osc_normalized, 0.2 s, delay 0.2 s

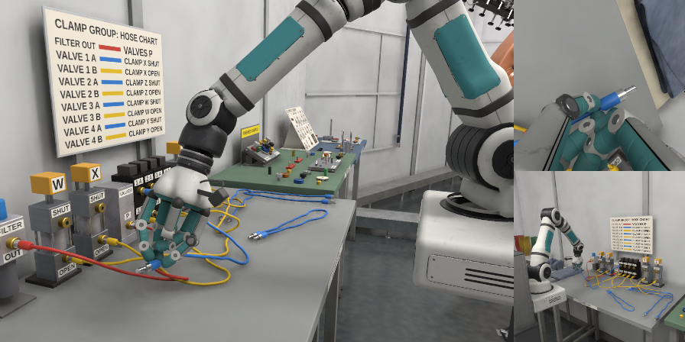R 546 332 118, 14 44 -89, 97 13 22, 8, tips 0 -12 148, -20 6 93, 10 14 147, -6 5 148, 12 3 124. Base. Camera 159 806 393, 40 -89 -22, -91 -41 1

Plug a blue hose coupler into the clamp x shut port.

[0.069, -0.041, 0.018, -0.013, -0.015, -0.117, 1.00, 0.000, 0.000, 0.000, 0.000, 0.000, 0.000, 0.000, 0.000, 0.000, 0.000, 0.000, 0.000, 0.000, 0.000, 0.000, 0.000, 0.000, 0.000]
